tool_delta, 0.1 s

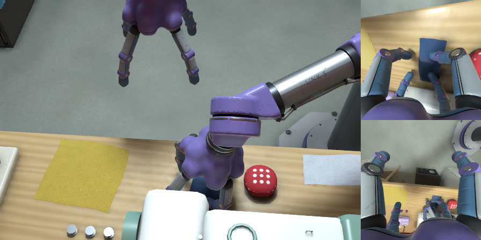R -73 705 713, 0 100 0, 72 0 -70, 195, tips 0 -110 179, 109 0 179, 0 109 179, -109 0 179. L 7 852 453, -25 97 4, 78 18 59, 71, tips 0 45 178, 45 0 179, 0 -46 179, -46 -1 178. Camera 1639, -3 80 59, 100 3 0

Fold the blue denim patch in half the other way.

R500500500 L497504505500500500494t500497501i495500500m500505500r504501501
